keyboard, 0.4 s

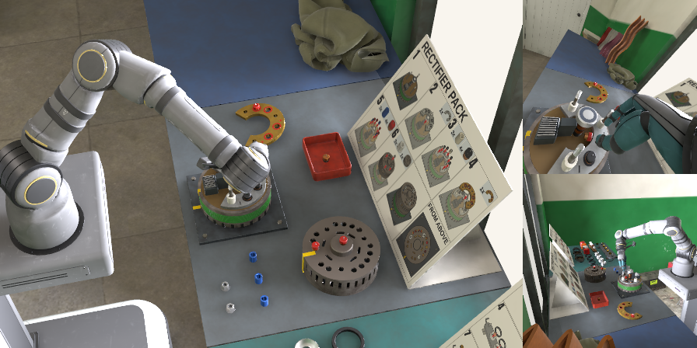R -49 1156 985, -19 96 20, 43 -10 90, 10, tips 12 24 104, 13 55 106, 5 37 63. Base. Camera 1279, -2 76 65, 100 2 0

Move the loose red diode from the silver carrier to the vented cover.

> a3 f14 w3 i1 j1
